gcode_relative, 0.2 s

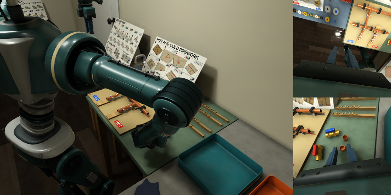R 255 -390 43, 75 2 -66, 3 -100 0, 30. L 444 151 363, 0 0 -100, -40 -92 0, 30. Base. Camera -301 -658 683, 70 43 -58, 53 -85 1

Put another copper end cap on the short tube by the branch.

T1 G91 G1 X-0.1 Y0.4 Z-1.0
